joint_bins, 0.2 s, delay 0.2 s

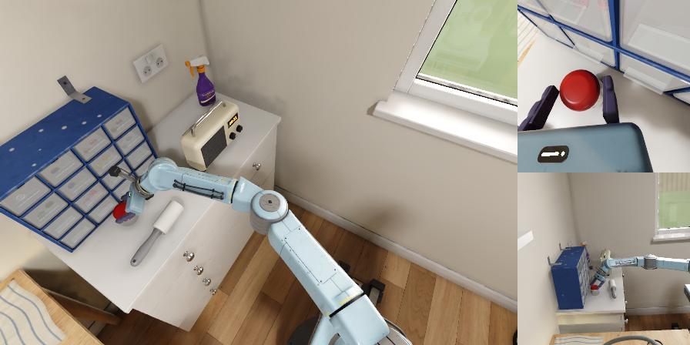R joints 30 91 98 48 123 -52 -16, 873 -11 881, 64 51 -57, 62 -78 0, 71. Torso joints 452. Base. Camera 266 120 1607, 32 -50 -81, -85 -53 -2

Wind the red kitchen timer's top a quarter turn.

129 129 126 131 126 130 130 253 128 128 128 128
